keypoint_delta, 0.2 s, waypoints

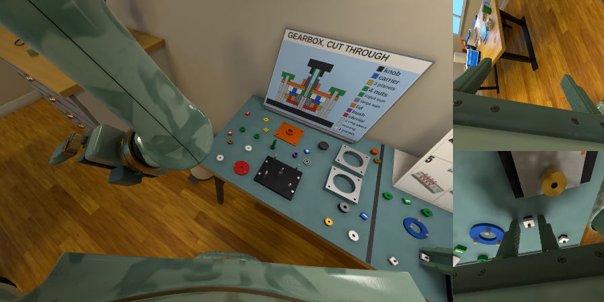R 550 523 6, -28 94 20, -55 1 -83, 28. L -232 265 145, -85 53 7, 53 83 18, 110. Base. Camera 1312, 0 83 56, 100 0 0

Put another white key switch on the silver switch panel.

R500500500 L500500500 B500500500
